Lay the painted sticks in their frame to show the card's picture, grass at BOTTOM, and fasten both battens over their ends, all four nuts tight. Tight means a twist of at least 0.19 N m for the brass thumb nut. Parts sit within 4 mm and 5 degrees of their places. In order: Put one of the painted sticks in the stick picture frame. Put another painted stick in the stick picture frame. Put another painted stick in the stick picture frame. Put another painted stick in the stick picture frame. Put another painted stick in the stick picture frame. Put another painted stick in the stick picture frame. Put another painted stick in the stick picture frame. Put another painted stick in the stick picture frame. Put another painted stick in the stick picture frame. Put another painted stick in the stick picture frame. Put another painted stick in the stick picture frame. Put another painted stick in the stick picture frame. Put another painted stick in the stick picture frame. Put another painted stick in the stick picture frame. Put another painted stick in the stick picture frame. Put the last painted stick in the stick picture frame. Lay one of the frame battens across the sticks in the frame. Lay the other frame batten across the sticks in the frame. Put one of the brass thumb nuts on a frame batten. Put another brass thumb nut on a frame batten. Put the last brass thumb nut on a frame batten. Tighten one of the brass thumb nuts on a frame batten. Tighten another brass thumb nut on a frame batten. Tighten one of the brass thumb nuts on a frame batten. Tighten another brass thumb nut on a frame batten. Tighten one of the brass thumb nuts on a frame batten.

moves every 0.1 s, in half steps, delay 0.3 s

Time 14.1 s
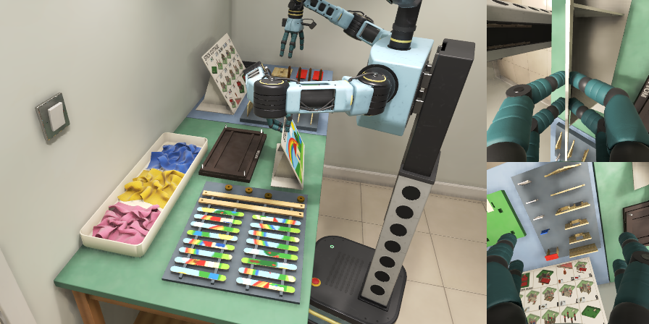C534 R551617646501600500453500412112t519434631i519566631m481566631r481434631e620594656 L538656547552585494415552512000t519507630i519493631m481493631r481506631e518597476

Lt500511501i500490500m500490500r500511500
Lt500507501m500493500r500508500
Lt500502501r500503501
hold
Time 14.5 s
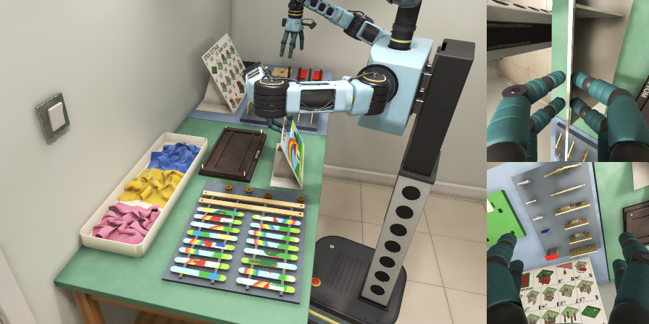C534 R551617646501600500453500412112t519434631i519566631m481566631r481434631e619594657 L538656547552585494415552512008t519512630i519488631m481488631r481512631e518597476

Lt500501500i500499500m500499500r500501500
Lt500501500
L500498500
L494488500
L485478500
L480474499
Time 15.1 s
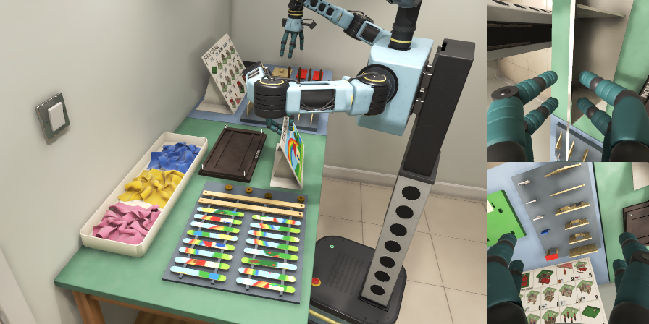C534 R551617646501600500453500412112t519434631i519566631m481566631r481434631e619594656 L538656547552585494415552512024t519520631i519480631m481481631r481520631e518597476

L472474496501502502500
L455480492503504513500
L435486488503504526500
L420498482506504533500
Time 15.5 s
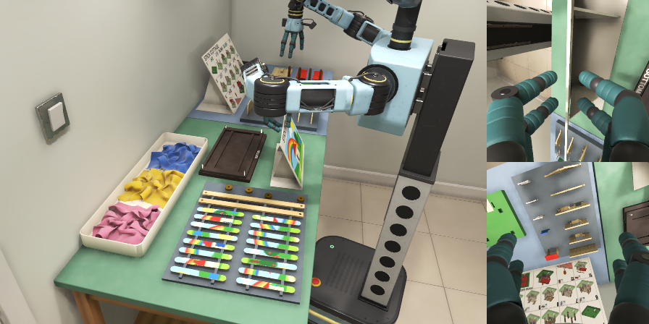C534 R551617646501600500453500412112t519434631i519566631m481566631r481434631e619594656 L535653547552585494415552512024t519520631i519480631m481480631r481520631e518596476

L410512480506506537500
L415534479506506539500
L425556479506506539500e504498486
L448576484508506539500e503510480
